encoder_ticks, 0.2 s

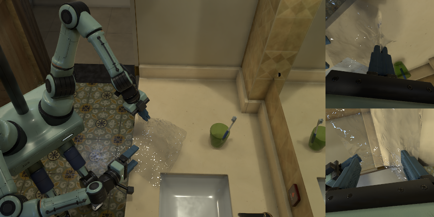R joints 23 99 81 85 -45 41 -161, 350 228 841, -20 97 -17, 3 -17 -99, 85. L joints -11 -10 -24 130 -55 35 23, 275 362 917, 29 25 -93, -4 97 25, 3. Torso joints 280. Camera 918 -158 1961, -46 45 -77, 69 73 1
2305,3175,2968,3016,1534,2513,213,85,1922,1937,1775,3528,1420,2450,2304,3,280

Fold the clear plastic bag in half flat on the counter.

2304,3169,2961,3014,1529,2513,216,74,1853,1945,1577,3444,1794,2426,1904,5,280
